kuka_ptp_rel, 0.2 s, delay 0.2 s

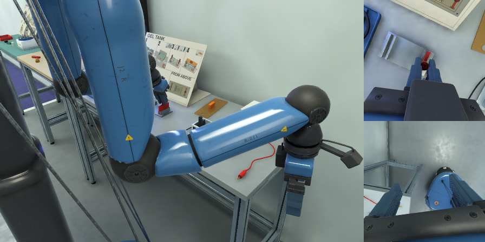R joints 26 -6 115 0 -103 -147, 385 -363 161, 10 -5 -99, -85 -52 -6, 94. L joints 20 -7 96 -3 -65 8, 458 363 68, 38 19 -91, 46 -89 0, 15. Torso joints 830. Base. Camera -57 -587 619, 46 72 -52, 83 -55 -3

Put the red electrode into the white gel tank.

R: PTP_REL {A1 0.01, A2 0.04, A3 -0.07, A4 0.00, A5 0.01, A6 -0.01}
L: PTP_REL {A1 -3.64, A2 -0.47, A3 5.36, A4 -1.51, A5 -5.08, A6 3.48}
L: GRIP(9.8)
